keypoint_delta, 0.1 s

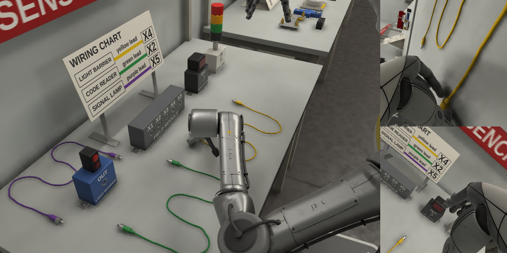R 248 390 1047, 0 100 0, -93 0 38, 104, tips 9 -10 133, 25 112 135, 7 113 135, -11 113 131. L 20 725 850, -45 82 36, -63 0 -78, 12, tips 16 -31 122, 18 -71 123, 7 -47 81, -11 -44 71. Camera 731, 0 62 78, 100 0 0

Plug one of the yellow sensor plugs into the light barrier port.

R500500500 L500503500503499503497499496t500500499i499500500m500500500r500500500
